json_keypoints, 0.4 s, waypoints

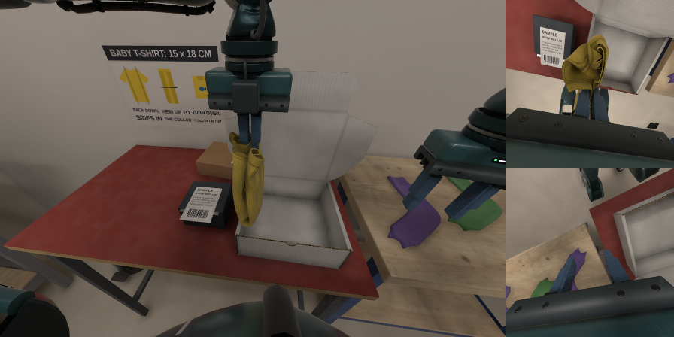R 332 -264 200, -1 0 -100, 18 98 0, 50. L 370 44 267, 0 0 -100, -1 -100 0, 4. Base. Head 7 38. Camera 115 10 420, 78 9 -61, 12 -99 0
{"right": {"points": [333.1, -264.1, 320.4, 325.7, -298.6, 200.5, 338.6, -229.7, 200.3]}, "left": {"points": [369.8, 44.6, 386.8, 369.8, 32.2, 266.8, 370.0, 56.7, 266.8]}, "base": [0.0, 0.0, 0.000], "head": [0.120, 0.659]}

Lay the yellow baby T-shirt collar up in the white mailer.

{"right": {"points": [332.9, -263.3, 320.5, 325.5, -298.0, 200.6, 338.3, -229.1, 200.4]}, "left": {"points": [369.7, 45.1, 386.9, 369.7, 35.0, 267.0, 369.8, 55.0, 266.9]}, "base": [-6.7, -33.1, 0.000]}
